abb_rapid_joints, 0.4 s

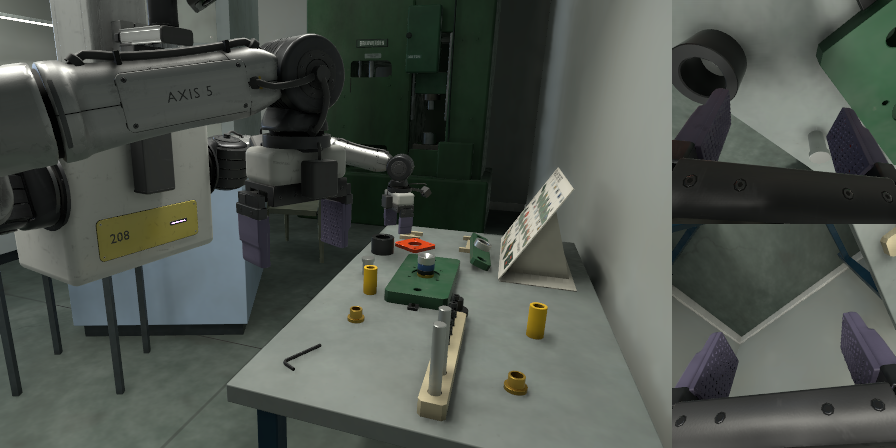R joints 107 33 -87 99 106 -99 85, 503 -125 1138, 0 0 -100, 30 96 0, 94. L joints 79 108 -91 92 93 -79 -146, 249 720 930, 0 -1 -100, 77 -64 0, 88. Torso joints 293. Base. Camera 791 -517 1288, -50 82 -26, 85 52 1
T_ROB_R: MoveAbsJ [107.0,32.8,-87.1,99.3,106.2,-99.4,85.4], vmax, fine, tool0;
T_ROB_R: g_MoveTo 94.0;
T_ROB_L: MoveAbsJ [79.0,108.4,-91.0,92.2,93.4,-78.7,-146.4], vmax, fine, tool0;
T_ROB_L: g_MoveTo 87.9;
Set_torso [292.5];
Set_base [0.0,0.0,0.0];

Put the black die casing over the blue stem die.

T_ROB_R: MoveAbsJ [107.1,32.8,-87.1,99.2,106.2,-99.5,85.3], vmax, fine, tool0;
T_ROB_L: MoveAbsJ [80.1,112.0,-95.5,84.3,95.4,-76.1,-153.0], vmax, fine, tool0;
